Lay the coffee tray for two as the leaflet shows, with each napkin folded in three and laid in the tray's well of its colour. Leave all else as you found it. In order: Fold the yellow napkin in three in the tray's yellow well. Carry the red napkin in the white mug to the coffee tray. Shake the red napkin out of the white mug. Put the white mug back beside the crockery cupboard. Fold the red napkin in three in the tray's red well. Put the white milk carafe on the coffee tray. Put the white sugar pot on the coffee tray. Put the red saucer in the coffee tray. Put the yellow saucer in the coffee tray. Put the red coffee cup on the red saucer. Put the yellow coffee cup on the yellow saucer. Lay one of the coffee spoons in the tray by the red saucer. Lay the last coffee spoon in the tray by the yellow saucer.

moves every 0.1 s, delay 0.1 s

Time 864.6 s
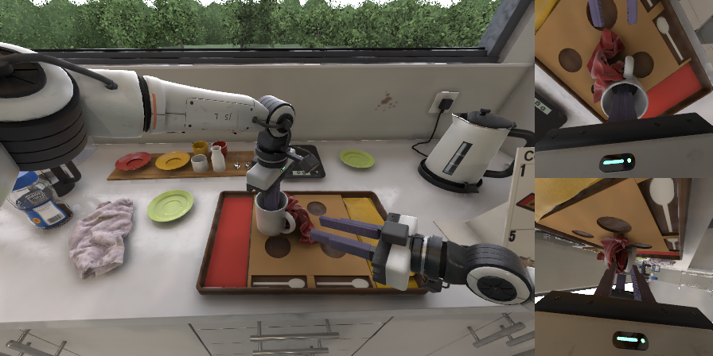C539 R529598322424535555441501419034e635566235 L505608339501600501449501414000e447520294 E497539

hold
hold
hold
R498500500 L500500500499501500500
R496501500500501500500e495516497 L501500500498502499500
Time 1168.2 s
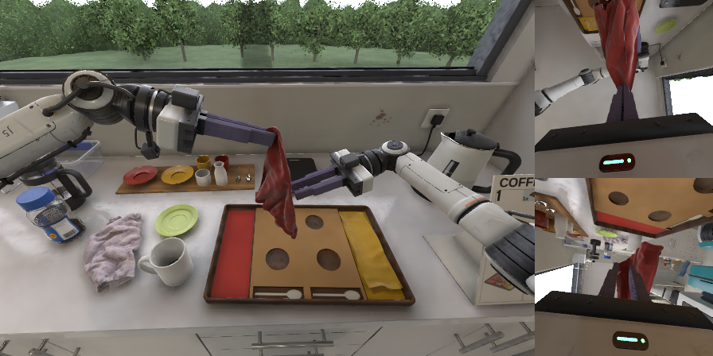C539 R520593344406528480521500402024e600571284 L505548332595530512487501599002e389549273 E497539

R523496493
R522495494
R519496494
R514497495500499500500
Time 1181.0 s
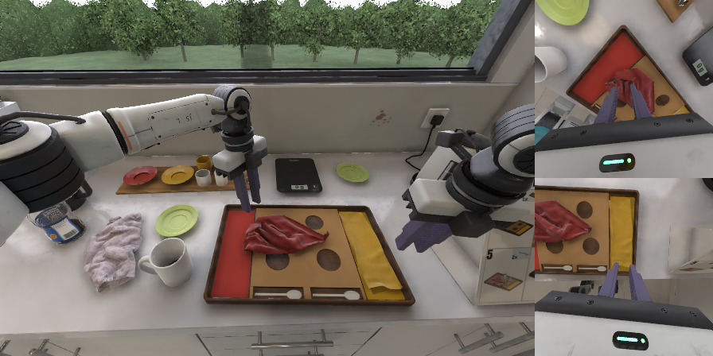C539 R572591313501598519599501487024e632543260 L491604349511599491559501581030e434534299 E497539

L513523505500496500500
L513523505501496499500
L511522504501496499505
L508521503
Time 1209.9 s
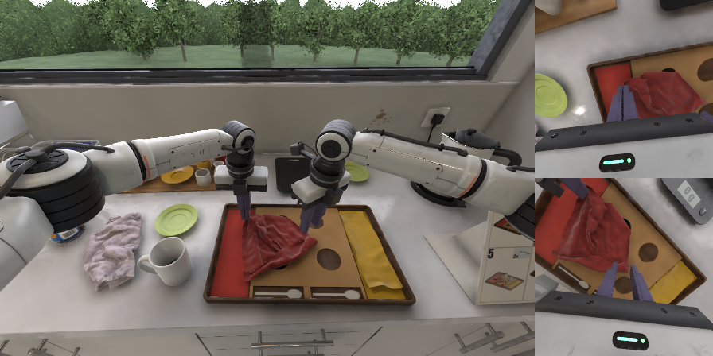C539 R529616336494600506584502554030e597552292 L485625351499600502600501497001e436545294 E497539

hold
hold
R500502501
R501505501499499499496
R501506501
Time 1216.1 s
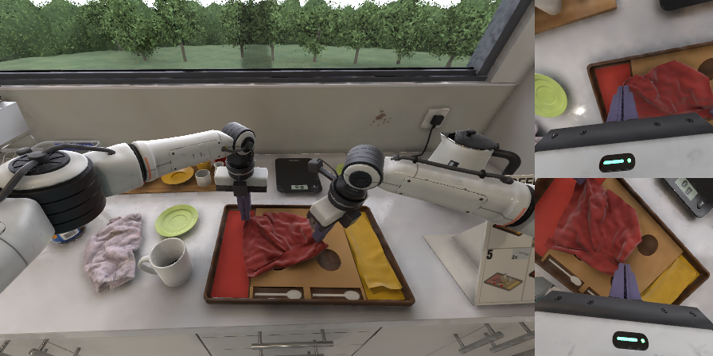C539 R534617336488598517583501556002e608552288 L485623357499600502600501496001e436542300 E497539

R503500496
R503500496501499501500
R503499495
R503500495
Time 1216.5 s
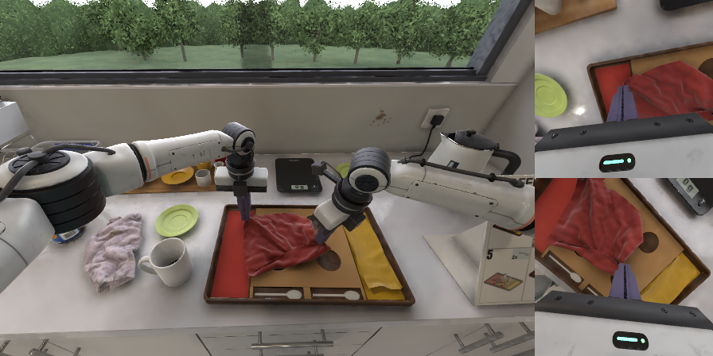C539 R537620328486598518582501558002e612555281 L485626351499600502600501497001e437545294 E497539

R503500496500499500500
R503500495501499500500
R503500495
R504500495500499501500
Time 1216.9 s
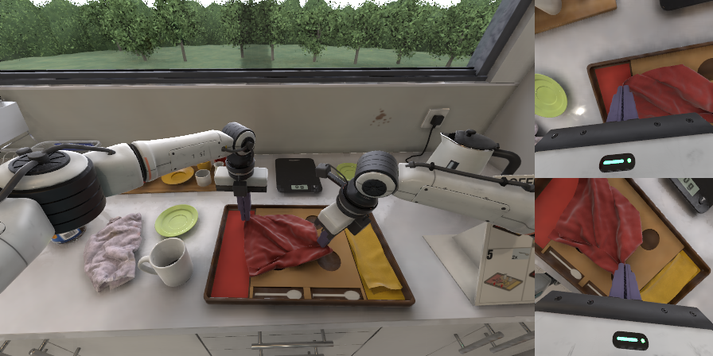C539 R538620326486597519581500558002e614555279 L485626351499600502600501497001e437545294 E497539

R503500495500499501500
R503500496
R503500496501499500500
R503500495
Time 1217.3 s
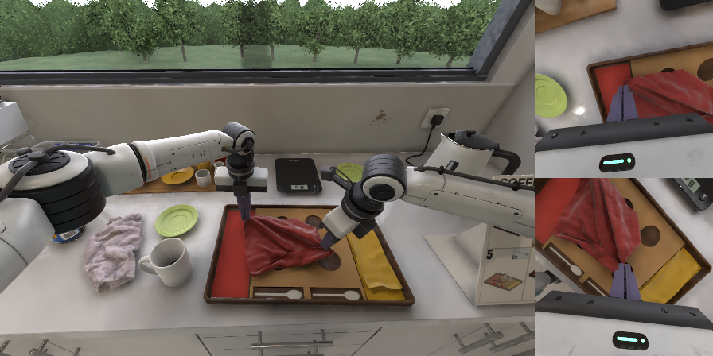C539 R538617330485597519581501559002e615552282 L484623357499600502600501496001e436542300 E497539

R503500495501499501500
R503500496
R503500496
R503500495500499500500
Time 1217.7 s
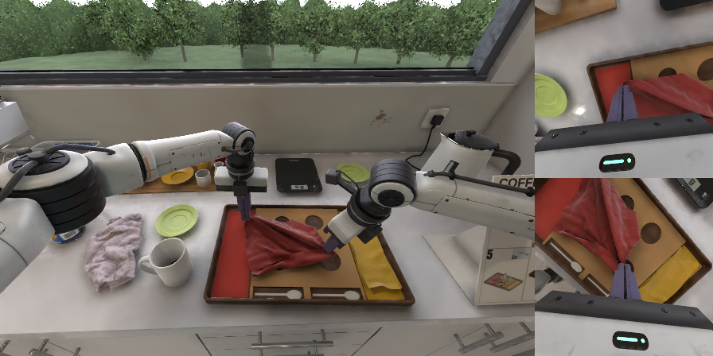C539 R540617328484597520580501560002e617552280 L485623357499600502600501496001e436542300 E497539

R503501495
R503501496501499500500
R503501496
R503500495
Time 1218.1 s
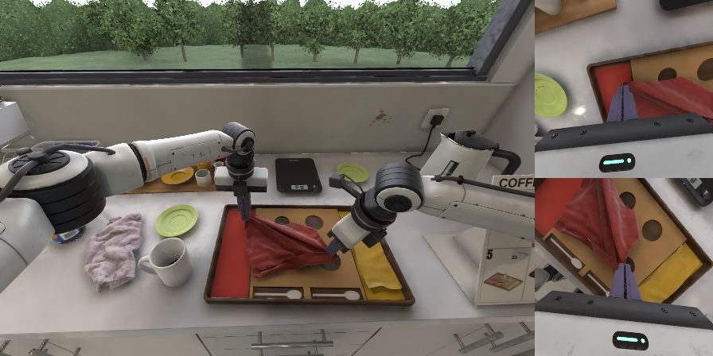C539 R542621321483596521579500561002e620555273 L485626351500600502600501497001e437545294 E497539

R503501495
R503501495500500501500
R503501495
R503500495
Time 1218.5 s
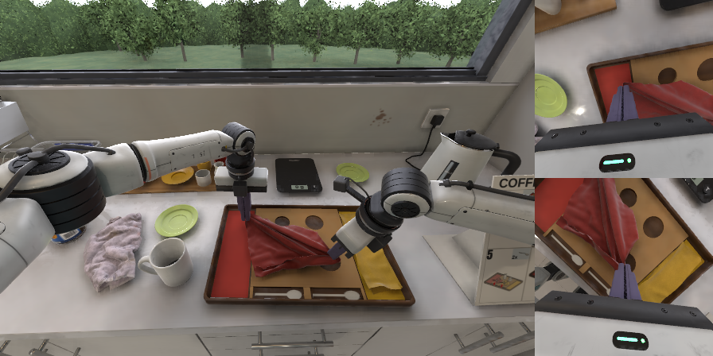C539 R543621318482596521579501561002e622555271 L485626351500600501600500496001e437545294 E497539

R503501495
R503501495
R503501495
R504501495
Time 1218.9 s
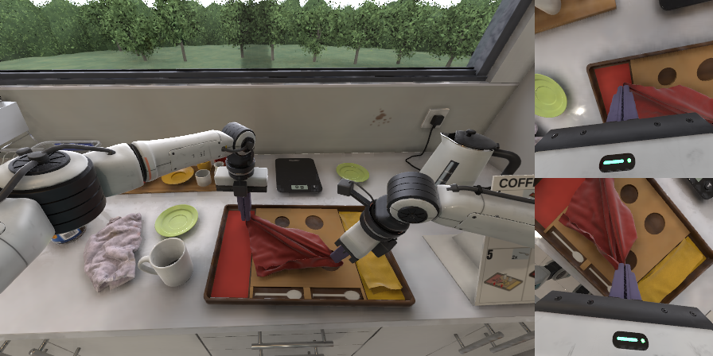C539 R544621316482596521579501561002e623555269 L486626351500600501600500496001e437545294 E497539

R504501495
R504501494
R503501494
R504501495
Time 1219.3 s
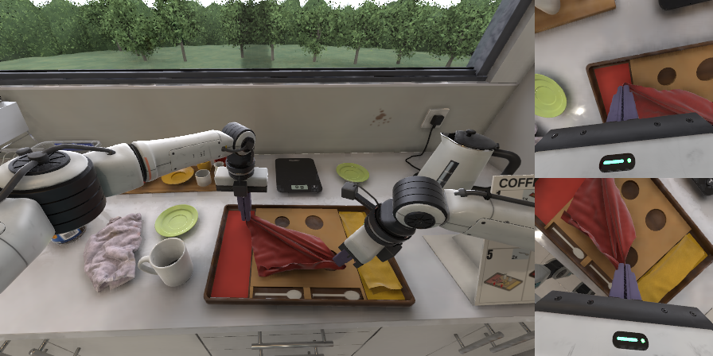C539 R545621314482596521579501561002e625554267 L486626351500600501600500496001e437545294 E497539

R504502495
R504502494
R505501494
R505501494
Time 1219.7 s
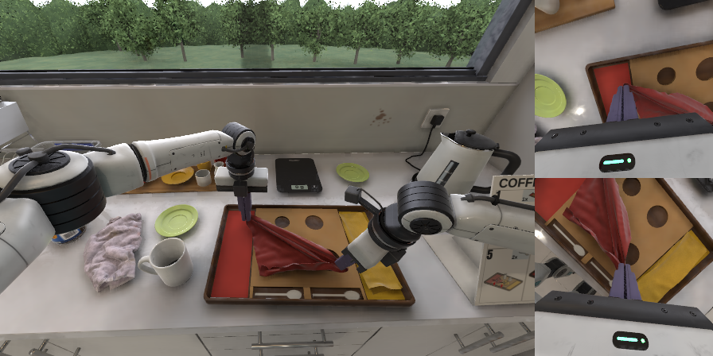C539 R546622312482596521579501561002e626554265 L486626351500600501600500496001e437546294 E497539

R505502494
R500500501500500500500 L500500500500500500500
R499499503499500499500
hold
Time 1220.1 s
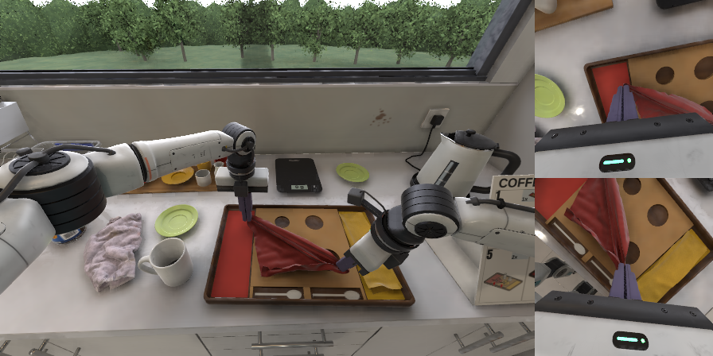C539 R545619318482596521579502561002e625551271 L486622356501600501600499495001e436542300 E497539

hold
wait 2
R502501499
R501502499 L497501501
R500502498 L496501499
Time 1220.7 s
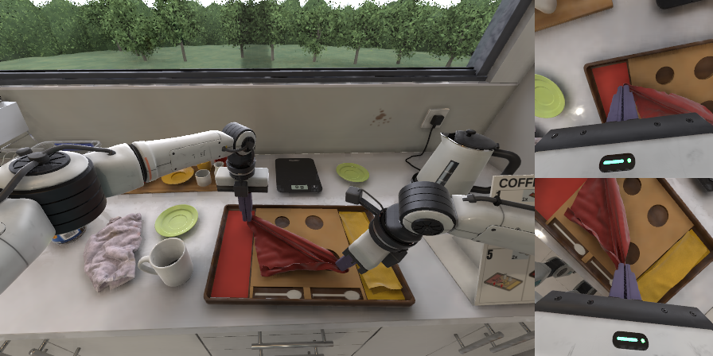C539 R546622312482596521579501561002e626554266 L487626350501600501600499496001e436546294 E497539

R498503497 L494502497
R495505495 L492503496
R494505494 L492504494
R494505494 L491505494
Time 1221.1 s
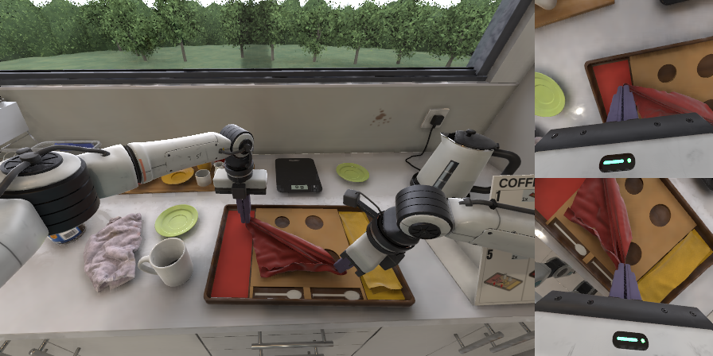C539 R543620317482596521579501561002e624552272 L484623354501600501600499495001e431543299 E497539

R493506494 L492505494
R493506494 L492505493
R494505494 L493505493
R494505494 L494505494
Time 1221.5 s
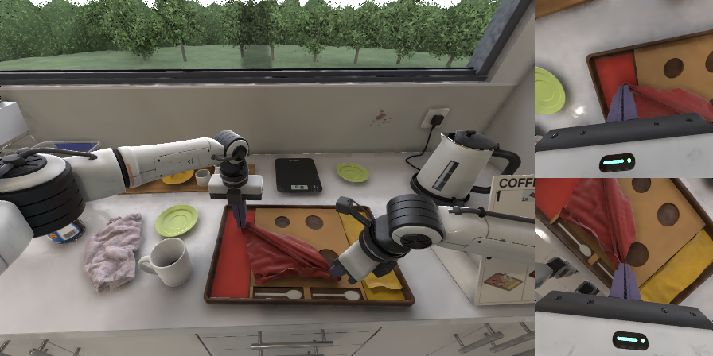C539 R541626309482596521579501561002e623558268 L482629345501600501600499496001e428546292 E497539

R494506494 L495504494
R495506494 L495504494
R496504495 L496503496
R497502497 L497502498
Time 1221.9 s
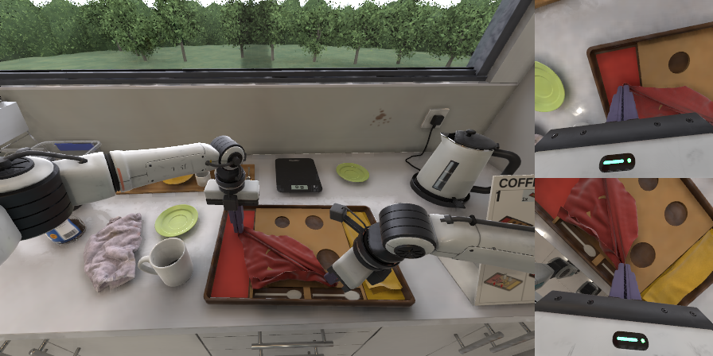C539 R539628306482596521579501561002e622559269 L480631343501600501600499496001e425547292 E497539

R499501499
hold
hold
R500500500500500499526
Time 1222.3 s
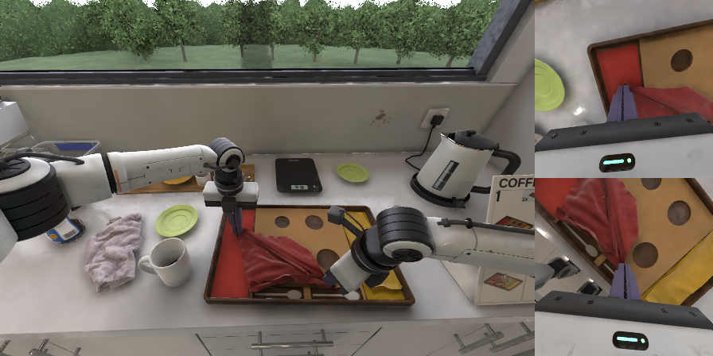C539 R538628306482596521579501561002e621559270 L480631342501600501600499496001e425547292 E497539

hold
hold
hold
L500500500
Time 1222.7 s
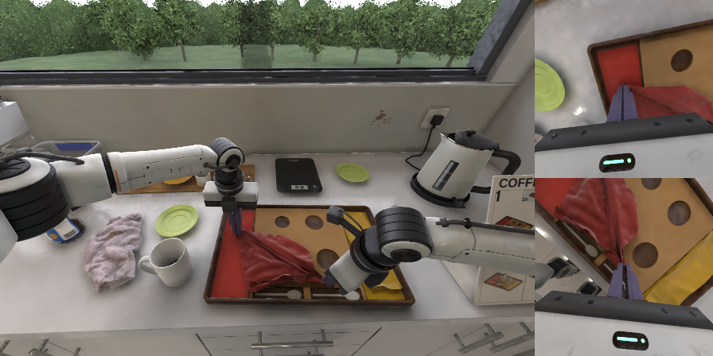C539 R538628306483596521579501561028e621560270 L479631343500600501600500496001e425547292 E497539

hold
hold
hold
hold
R501496499
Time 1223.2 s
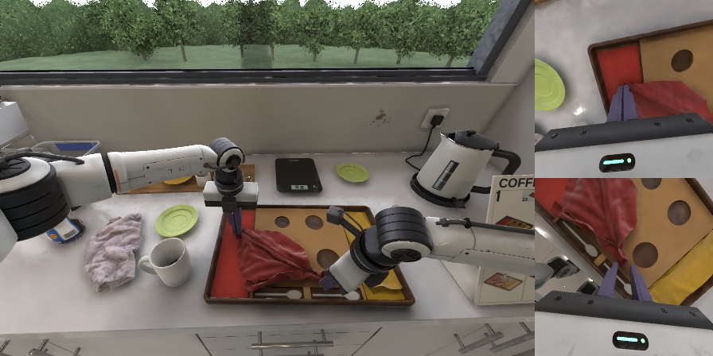C539 R538628306483596521579501561028e621560270 L480631342500600501600500496001e425547292 E497539

R501492498
R502485498
R501481500
R496482508498497498500
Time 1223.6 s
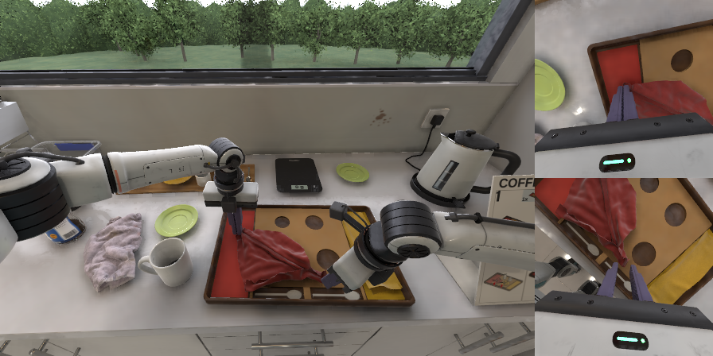C539 R539622306483596521579500561028e622557270 L480631342500600501600500496001e425547292 E497539

R490487517495494496500
R486491524494492495500
R484493527494492495500
R484496527494492495500
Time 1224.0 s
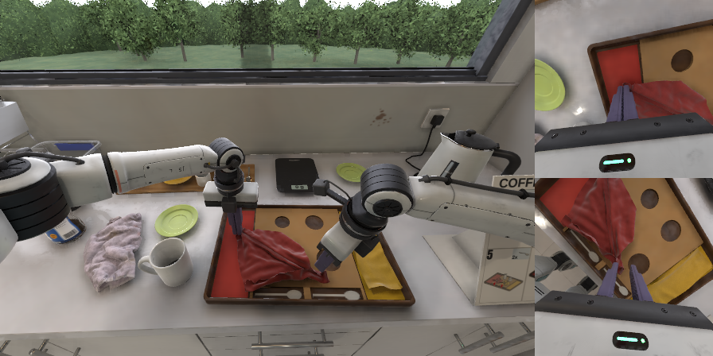C539 R533618315488599511572501569028e612556281 L480631342500600501600500496001e425547292 E497539

R484499525495492495500e468494525
R484504523496493495500
R485509522497494495500
R486513519497495496500
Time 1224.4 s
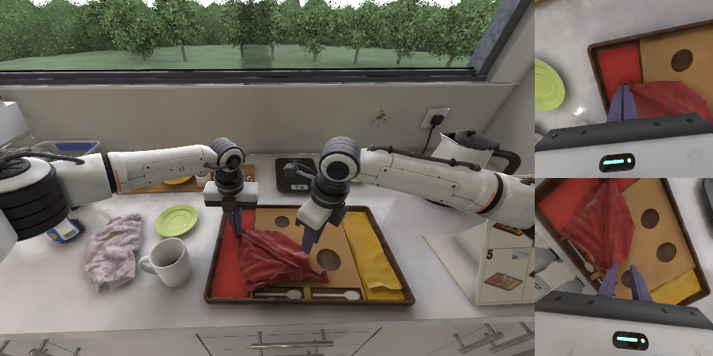C539 R526619325495600503564501577028e597554291 L480631342500600501600500496001e425547292 E497539

R488514515498495496500
R491514511
R494513508
R497512505
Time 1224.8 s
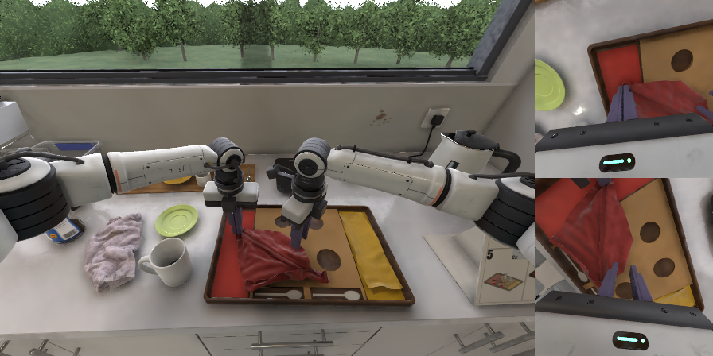C539 R522625330498600500560501580028e589557294 L480631342500600501600500496001e425547292 E497539

R499511502500500500500
R500508501
R500505501
R500502500
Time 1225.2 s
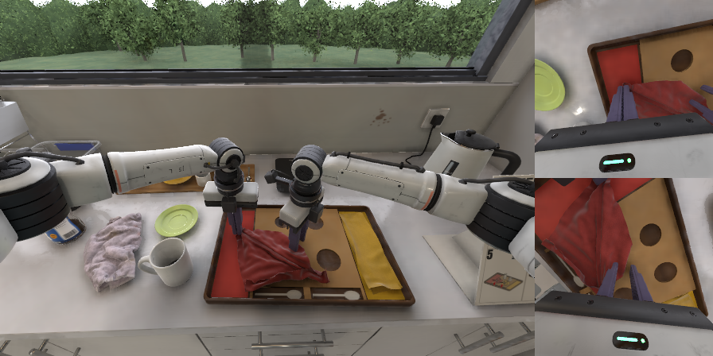C539 R522629331499600500560501580028e588558294 L480631342500600501600500496001e425547292 E497539

hold
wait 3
R500501500
R500502500
R500503500
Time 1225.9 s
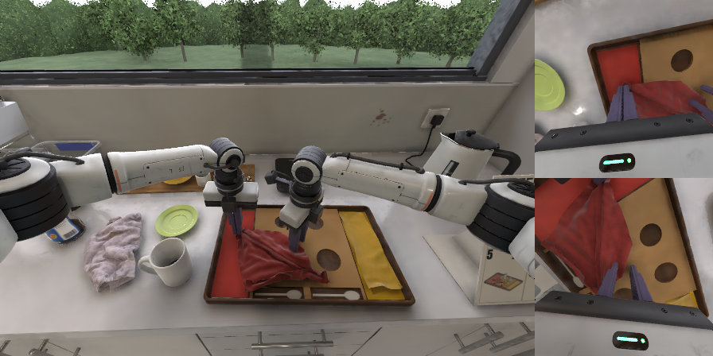C539 R522629331498600500560501580028e588559294 L480631342500600501600500496001e425547292 E497539

R500503500
R500503500
R500502500
R500502500
